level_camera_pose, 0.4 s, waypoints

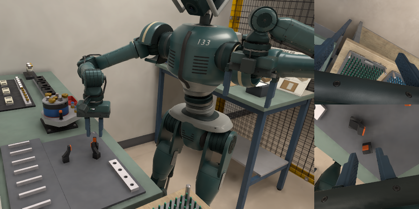R -200 462 821, 0 100 0, -100 0 -7, 32. L 264 234 668, 0 100 0, 77 0 -64, 110. Base. Camera 536, 2 38 93, 100 -6 0
R450615455500600500400500493032 L566559417500600500577500436110 B500500500

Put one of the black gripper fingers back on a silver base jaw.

R450625456500600500400500494032
